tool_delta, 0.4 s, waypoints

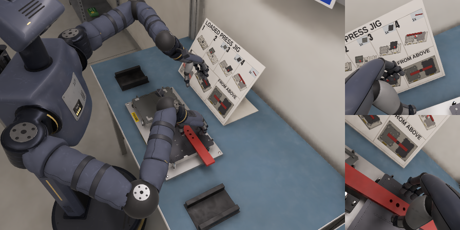R 58 821 645, -2 100 -2, 89 2 46, 48, tips 15 15 124, 21 79 125, 4 79 126, -13 79 122, -28 81 109. L 88 720 829, 13 96 -23, -85 0 -52, 68, tips 15 -5 125, 21 -87 125, 4 -88 125, -12 -89 122, -27 -89 109. Base. Camera 897, -1 75 66, 100 1 0

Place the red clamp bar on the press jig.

R500499517500500500469t501516498i500489499m500491499r500489499l500489500 L500500500501500500499t501499500i500500500m500499500r500500500l499498499 B500500500
